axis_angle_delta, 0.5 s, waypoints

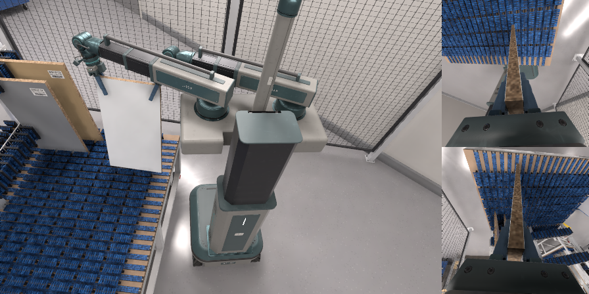R 232 435 1119, -12 40 -91, -95 21 22, 19. L 275 650 1112, -26 -25 -93, 96 -20 -22, 19. Camera -801 306 2076, 60 -14 -79, -10 -99 10

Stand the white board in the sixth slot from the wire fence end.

right position: 0.6 -0.1 0.1; rotation: 0.30 0.48 -0.83 1.2; gripper: 0.0
left position: 0.5 -0.2 0.2; rotation: 0.46 0.66 -0.60 1.8; gripper: 0.0
